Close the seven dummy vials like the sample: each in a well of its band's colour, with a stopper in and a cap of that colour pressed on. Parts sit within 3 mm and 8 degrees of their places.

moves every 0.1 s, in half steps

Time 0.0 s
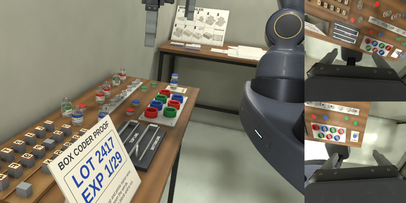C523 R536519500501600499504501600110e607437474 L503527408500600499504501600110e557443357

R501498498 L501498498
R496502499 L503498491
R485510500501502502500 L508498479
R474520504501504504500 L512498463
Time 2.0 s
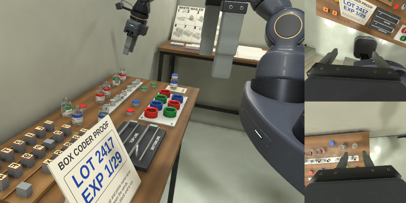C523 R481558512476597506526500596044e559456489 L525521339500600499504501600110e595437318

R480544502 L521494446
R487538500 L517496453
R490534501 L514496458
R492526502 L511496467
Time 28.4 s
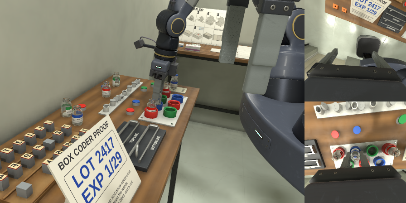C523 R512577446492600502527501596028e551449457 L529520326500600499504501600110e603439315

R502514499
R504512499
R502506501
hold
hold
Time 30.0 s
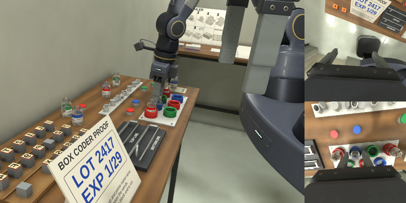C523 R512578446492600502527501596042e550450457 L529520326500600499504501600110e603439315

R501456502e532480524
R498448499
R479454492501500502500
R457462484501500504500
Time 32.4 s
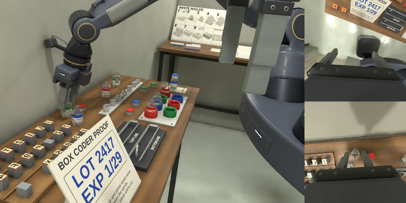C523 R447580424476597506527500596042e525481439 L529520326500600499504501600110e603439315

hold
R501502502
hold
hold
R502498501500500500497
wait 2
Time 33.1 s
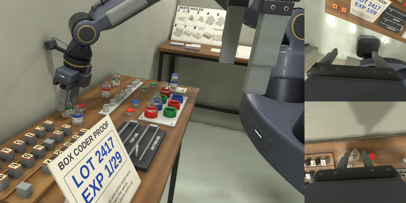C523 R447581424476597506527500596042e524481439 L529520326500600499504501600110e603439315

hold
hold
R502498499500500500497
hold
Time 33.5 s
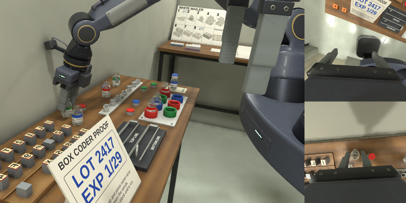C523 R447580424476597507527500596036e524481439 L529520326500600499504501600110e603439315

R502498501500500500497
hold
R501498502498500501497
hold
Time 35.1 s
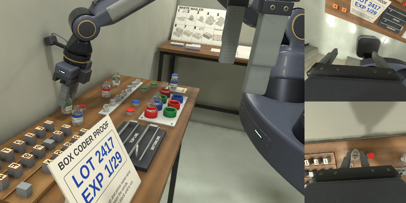C523 R447577424476597506527500596028e525480439 L529520326500600499504501600110e603439315

R504450499
R507436502
R517430507
R540450521
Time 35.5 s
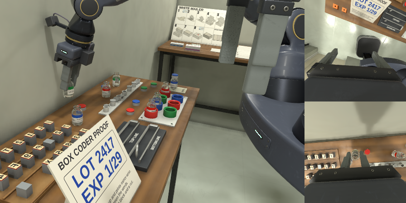C523 R449564425475597506527501596028e529472441 L529520326500600499504501600110e603439315

R561472536
R573490541
R577496541
R575500542e539458532
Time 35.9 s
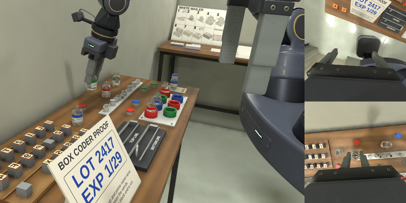C523 R465562433475597506527501596028e539459447 L529520326500600499504501600110e603439315

R575500542
R576502544
R580500543
R580498543
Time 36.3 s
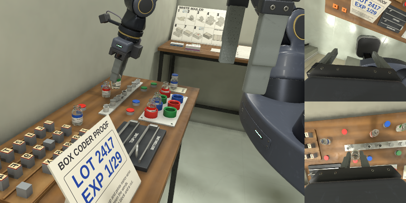C523 R481562442475597506527501596028e548451453 L529520326501600499504501600110e603439315

R578496543
R578498543
R580500543
R579500541
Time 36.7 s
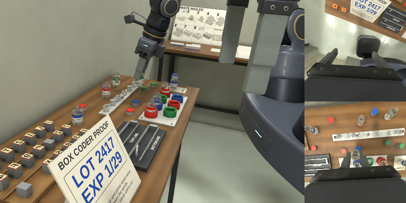C523 R498562451475597506527501596028e558444458 L529520326501600499504501600110e603439315

R574500538
R567500534
R562502533
R550512529
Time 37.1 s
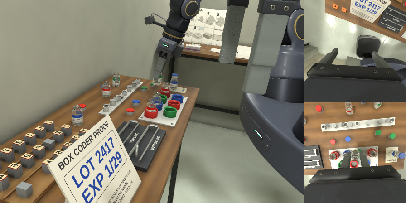C523 R512563459475597506527501596028e568440462 L529520326500600499504501600110e603439315

R538522522
R522532512
R507534504
R502530501
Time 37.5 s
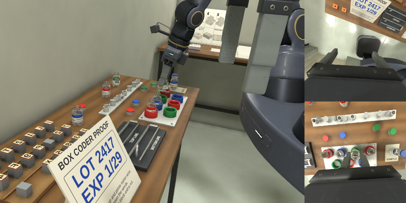C523 R516570461476597506527501596028e564442460 L529520326500600499504501600110e603439315

R502524499
R502520499
R502516501
R501514502
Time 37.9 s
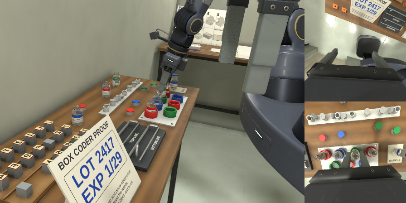C523 R516574461476597506527500596028e559444457 L529520326500600499504501600110e603439315

R500512500
R502514501
R502514501
R502514499
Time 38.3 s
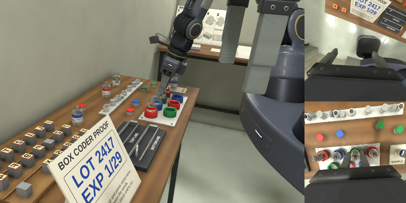C523 R516577461476597506527500596028e555446455 L529520326500600499504501600110e603439315

R502514499
hold
hold
hold
R501500502500500500514
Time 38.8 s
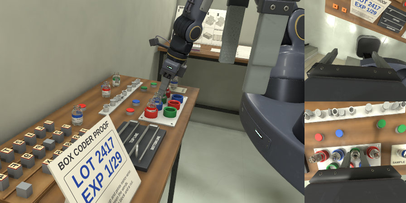C523 R516579461476597506527501596028e553447453 L529520326500600499504501600110e603439315

hold
hold
hold
hold
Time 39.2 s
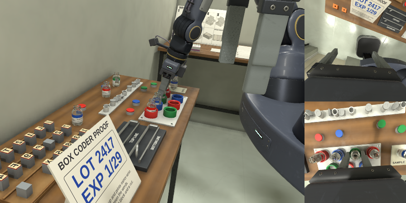C523 R516579461476597506527501596041e553447453 L529520326500600499504501600110e603439315

hold
hold
hold
R502486499
R502474499
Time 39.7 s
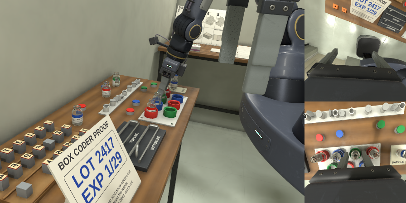C523 R516577461476597506527500596042e554447454 L529520326500600499504501600110e603439315

R504460499
R499452498
R483454484499500498500
R465462469499500496500
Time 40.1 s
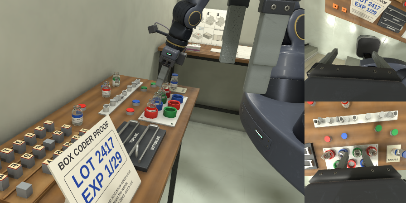C523 R513568458477597506527501596042e563442460 L529520326500600499504501600110e603439315

R449478457498500492500e486510510
R439492450498500492500
R434498447498500492500
R438500446498500492500
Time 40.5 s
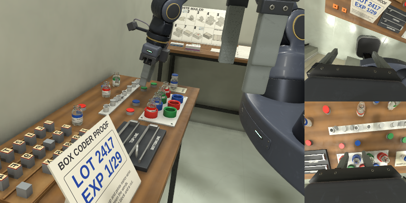C523 R499566448483598505527500596042e557446459 L529520326500600499504501600110e603439315

R440500447498500492500
R440500447498500492500
R438498448496500493500
R438498448496500493500
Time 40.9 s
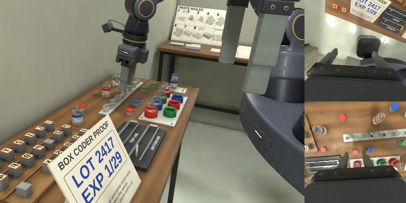C523 R486566436489599503527501596042e546453455 L529520326500600499504501600110e603439315

R438498448498500492500
R435498444498500492500
R436498446498500494500
R436496448498500494500
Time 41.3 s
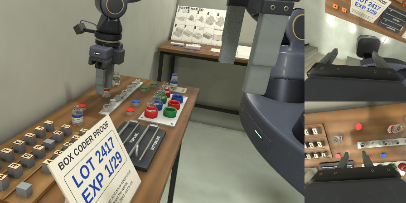C523 R471566424495600501527500596042e536462448 L529520326500600499504501600110e603439315

R437498450496500493500
R440502453496500493500
R451514463499500496500
R461524468499500496500
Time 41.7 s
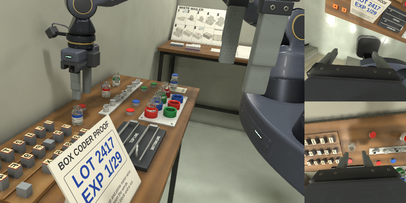C523 R459568415500600500527500596042e527476441 L529520326500600499504501600110e603439315

R480536483
R493544496
R501540502
R503534503
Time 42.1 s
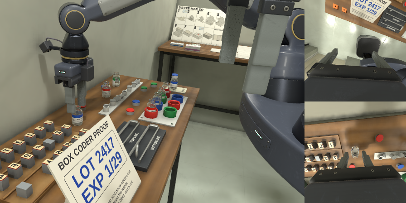C523 R457577413501600499527500596042e523484438 L529520326500600499504501600110e603439315

R502528501
R501520502
hold
hold
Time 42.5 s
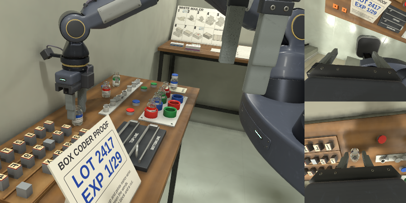C523 R457581413501600499527500596042e522486438 L529520326500600499504501600110e603439315

R502498499
hold
R502500501500500500497
hold
R502498501
hold
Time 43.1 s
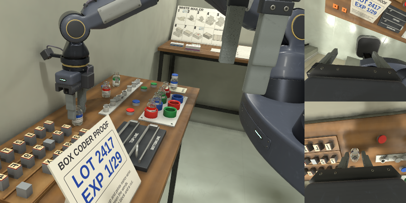C523 R457581413501600499527500596039e522486438 L529520326500600499504501600110e603439315

R500498500500500500497
R501498502
R502498501500500500497
hold
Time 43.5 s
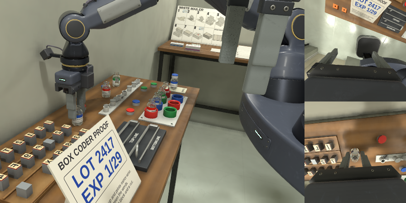C523 R457581413501600499527500596033e522487438 L529520326500600499504501600110e603439315

R502498501499500502497
hold
R502498501500500500497
hold
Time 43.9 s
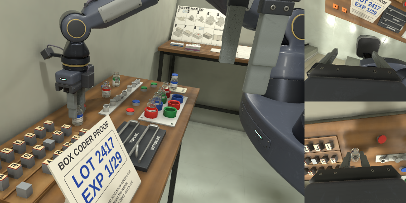C523 R457580413500600499527501596028e523486438 L529520326500600499504501600110e603439315

R502500501500500500497
hold
R502500501500500500497
R502500501500500500497
R502500501500500500497
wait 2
R502488501
R502474501
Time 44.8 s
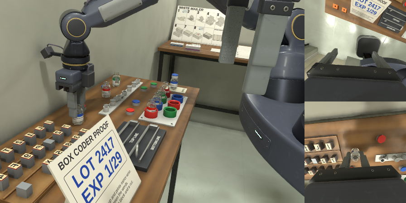C523 R457579413500600499527501596028e523486438 L529520326500600499504501600110e603439315

R500458500
R502444499
R505432503
R512428511
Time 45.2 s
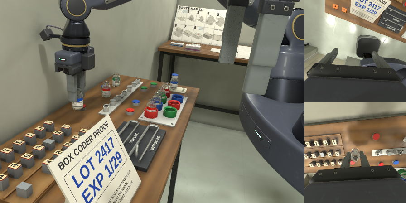C523 R458567413500600499527501596028e525479439 L529520326500600499504501600110e603439315

R535452527e524450532
R560478540
R573492549
R576496550
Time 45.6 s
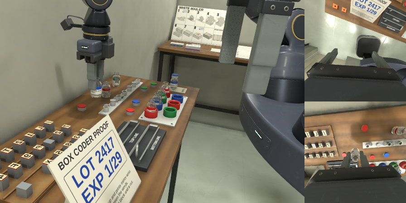C523 R470562422500600499527501596028e533467447 L529520326500600499504501600110e603439315

R576498552
R575498555
R572496551
R571496549
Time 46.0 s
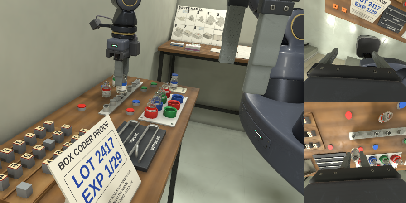C523 R486562433500600499527501596028e543456455 L529520326501600499504501600110e603439315

R571496549
R573498553
R569500550
R571500549
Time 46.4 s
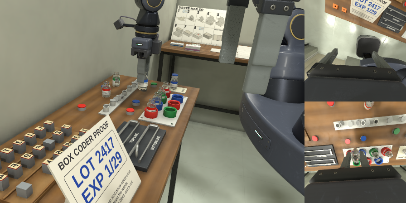C523 R502562444500600499527501596028e553449462 L529520326501600499504501600110e603439315

R573500553
R571498554
R570498552
R571500549
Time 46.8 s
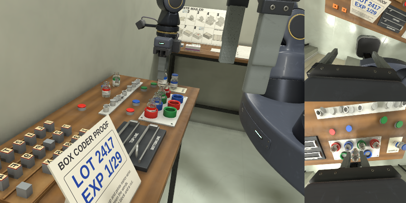C523 R517562455500600499527501596028e564444469 L529520326500600499504501600110e603439315

R567500549
R561500544
R548510534
R537522524
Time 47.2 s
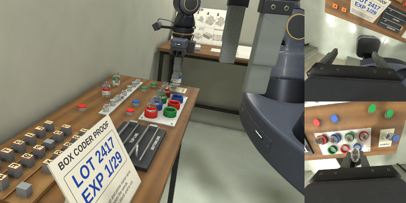C523 R528564463500600499527501596028e573441473 L529520326500600499504501600110e603439315

R521530513
R510534505
R504532501
R502528501
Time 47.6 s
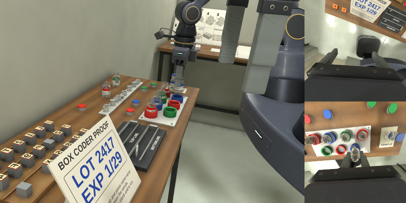C523 R530571464501600499527501596028e568443473 L529520326500600499504501600110e603439315

R502520501
R502516499
R502514499500500500500
R502514499
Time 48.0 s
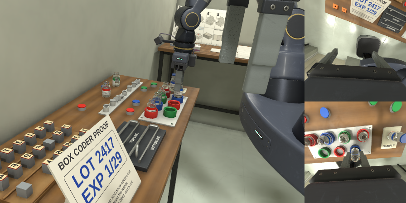C523 R530575464501600499527501596028e564445473 L529520326500600499504501600110e603439315

R502514501
R502514499
R502516499
R502514499
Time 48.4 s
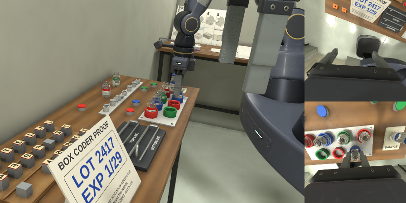C523 R530578464501600499527501596028e560447472 L529520326500600499504501600110e603439315

R502508499
hold
hold
R501498502500500500514
hold
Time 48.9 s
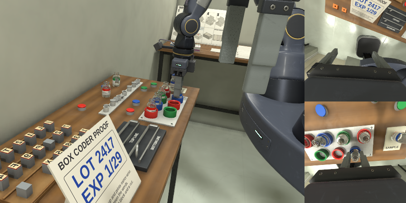C523 R530579464501600499527501596028e559448472 L529520326500600499504501600110e603439315

R502498499
hold
hold
hold
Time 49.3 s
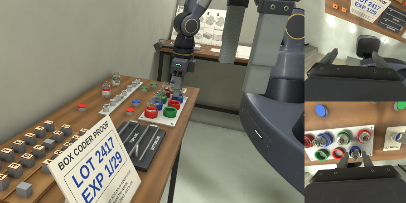C523 R530579464501600499527501596042e559448472 L529520326500600499504501600110e603439315

R500486500
R500472500
R501458502
R494450502
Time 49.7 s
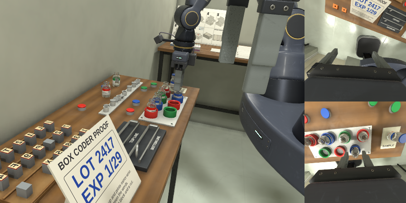C523 R530572465501600499527501596042e565445473 L529520326500600499504501600110e603439315

R471454500
R446464500
R427482499
R415494501
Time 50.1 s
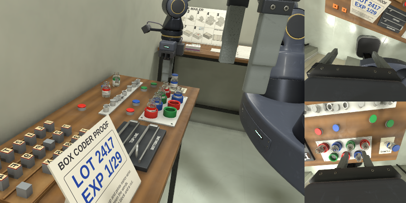C523 R517566465501600499527501596042e566445473 L529520326500600499504501600110e603439315

R411500502
R413500503
R417502502
R415502503
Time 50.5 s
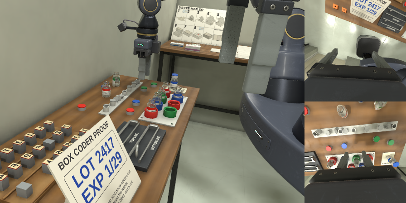C523 R498566465501600499527501596042e554451472 L529520326500600499504501600110e603439315

R413500503
R412498506
R416498505
R424502504
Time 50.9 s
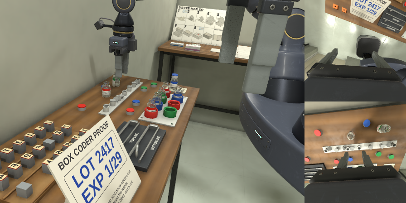C523 R479566466501600499527501596042e543460471 L529520326500600499504501600110e603439315

R430510504
R442520503
R465534502
R488544502
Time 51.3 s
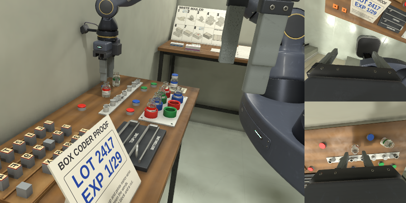C523 R468572467501600499527501596042e534470469 L529520326500600499504501600110e603439315

R498544501
R500536500
R500528500
R500520500
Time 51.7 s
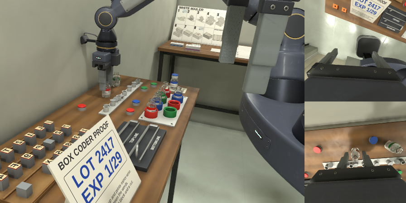C523 R468580467501600499527501596042e531474469 L529520326500600499504501600110e603439315

R502510499
hold
hold
R502498501500500500497
hold
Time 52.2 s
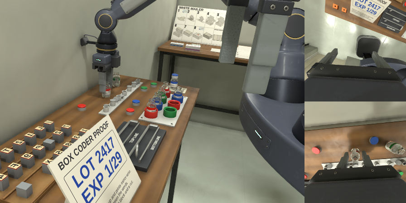C523 R468581467501600499527501596041e531475469 L529520326500600499504501600110e603439315

hold
R502498499500500500497
hold
R502498499501500502497
